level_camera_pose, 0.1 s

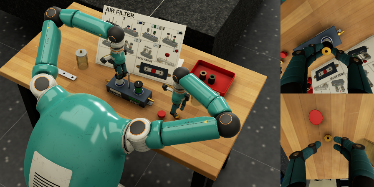R 169 1441 1099, 0 100 0, 50 0 87, 33, tips 0 -25 145, 12 25 147, -12 24 147. L -98 1372 1269, 1 100 0, -47 0 88, 20, tips 0 19 145, 12 -18 146, -12 -19 147. Base. Camera 2337, 0 77 64, 100 0 0
R542860525500600500550500587033t500500500i500500500m500500500 L475843567501600500453500588020t500500500i500500500m500500500 B500500500

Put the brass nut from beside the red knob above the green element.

R542860525500600500550500587032m500500499 L476843567501600500483500599000t500479491i500516494m500517493
